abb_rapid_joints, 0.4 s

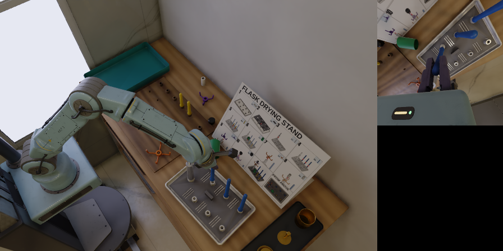R joints 26 40 -29 82 23 54 122, 541 -426 202, 34 -15 -93, -42 -91 -1, 11. Torso joints 513. Base. Camera 246 -743 1145, 29 45 -84, 80 -60 -5
MoveAbsJ [26.4,39.7,-28.9,82.4,23.1,54.2,121.5], vmax, fine, tool0;
g_MoveTo 11.5;
Set_torso [512.5];
Set_base [0.0,0.0,0.0];

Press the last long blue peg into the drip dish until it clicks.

MoveAbsJ [26.8,40.9,-28.2,83.1,24.8,52.2,121.0], vmax, fine, tool0;
g_MoveTo 0.0;
Set_base [0.0,-0.1,0.0];
